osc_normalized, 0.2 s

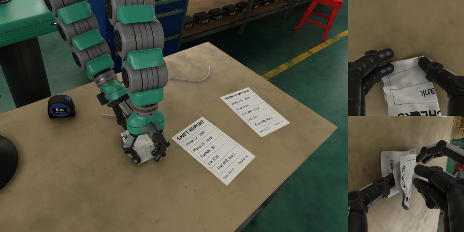R 746 -20 38, 79 -3 -62, 61 -6 79, 22, tips 0 -20 146, 12 19 147, -12 19 147. L 823 -45 19, 20 -7 -98, -45 -89 -3, 33, tips 0 26 146, 12 -25 146, -12 -24 146. Camera 1099 -372 602, -39 60 -70, 74 66 14

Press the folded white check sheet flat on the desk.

[0.000, 0.000, 0.000, 0.000, 0.000, 0.000, 0.65, 0.000, 0.000, 0.000, 0.000, 0.000, 0.000, 0.000, 0.000, 0.000, 0.000, 0.000, 0.000, 0.000, 0.000, 0.000, 0.33, 0.000, 0.000, 0.000, 0.000, 0.000, 0.000, 0.000, 0.000, 0.000]
